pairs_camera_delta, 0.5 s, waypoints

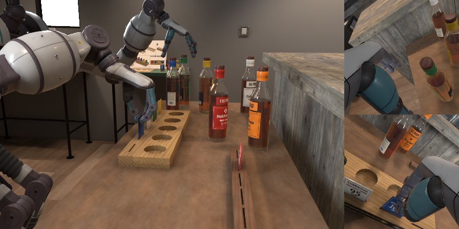R -93 7 943, 7 97 22, 98 -2 -22, 0, tips 22 48 153, 31 65 155, 6 67 153. L 30 -290 1509, 0 97 25, -100 0 1, 119, tips 21 14 152, 30 -130 154, 6 -130 154. Camera 335, 0 -97 -25

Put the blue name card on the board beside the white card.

R: position x=+0 y=+10 z=+2 grip=+1 thumb thumb_x=+2 thumb_y=+13 thumb_z=-4 index index_x=-1 index_y=-9 index_z=-4 middle middle_x=+0 middle_y=-5 middle_z=-2 | L: position x=+0 y=+0 z=+0
